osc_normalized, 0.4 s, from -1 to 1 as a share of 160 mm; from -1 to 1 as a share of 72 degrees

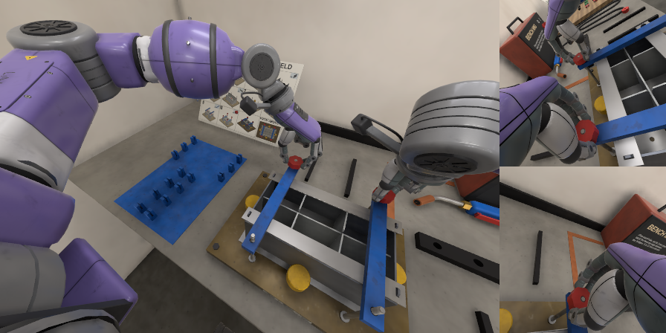R 497 -88 146, 1 1 -100, 88 -47 0, 27, tips 16 26 124, 24 67 126, 7 69 125, -10 42 56. L 492 105 146, 0 0 -100, -28 96 0, 28, tips 15 -26 124, 24 -68 126, 6 -69 126, -10 -43 56. Base. Camera 172 43 436, 60 36 -71, 52 -85 0

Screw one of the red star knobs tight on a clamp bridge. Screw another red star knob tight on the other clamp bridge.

[0.000, -0.005, -0.003, -0.002, 0.003, -0.639, 0.75, 0.000, 0.000, 0.000, 0.000, 0.000, 0.000, 0.000, 0.000, 0.000, 0.000, 0.000, 0.000, 0.010, -0.001, -0.002, -0.004, 0.001, -0.639, 0.73, 0.000, 0.000, 0.000, 0.000, 0.000, 0.000, 0.000, 0.000, 0.000, 0.000, 0.000, 0.000, 0.000, 0.000, 0.000]
